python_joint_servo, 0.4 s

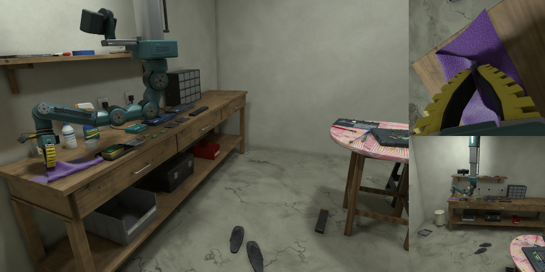R joints 9 23 53 35 22 -105 -7, 529 -52 136, 14 35 -93, 12 -93 -34, 0. Torso joints 189. Base. Camera 671 1098 574, -63 -70 -33, -73 68 -5
arm.servo_j([0.154, 0.399, 0.929, 0.617, 0.392, -1.839, -0.125])
arm.gripper.move(0.000)
torso.move(0.189)
base.move(0.000, 0.000, 0.000)

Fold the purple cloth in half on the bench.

arm.servo_j([0.153, 0.976, 0.403, 0.323, 0.404, -1.721, -0.464])
